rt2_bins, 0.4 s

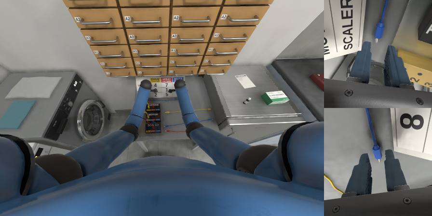R 628 -209 40, 18 -30 -94, 98 -1 20, 24. L 624 140 52, 20 27 -94, -98 -1 -21, 24. Base. Camera 98 -3 794, 50 -2 -86, -4 -100 0

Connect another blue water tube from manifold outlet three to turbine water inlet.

0 131 126 127 124 127 128 190 136 116 119 139 131 126 190 128 128 128
